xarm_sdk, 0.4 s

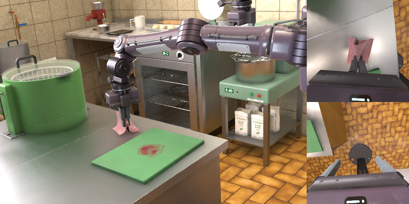R 374 30 1152, 0 0 -100, 0 -100 0, 110. L 644 386 917, 0 0 -100, -41 -91 0, 4. Camera -353 1247 1443, 66 -67 -33, -73 -68 -9
right.set_servo_cartesian([374.3, 30.5, 1151.7, 179.9, 0.1, 0.0])
right.set_gripper_position(850)
left.set_servo_cartesian([644.1, 386.4, 916.5, 179.9, -0.1, -24.0])
left.set_gripper_position(29)

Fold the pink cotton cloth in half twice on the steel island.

right.set_servo_cartesian([374.5, 30.6, 1151.6, 179.9, 0.1, 0.0])
left.set_servo_cartesian([641.6, 383.0, 906.0, 179.8, -0.1, -24.1])
left.set_gripper_position(0)
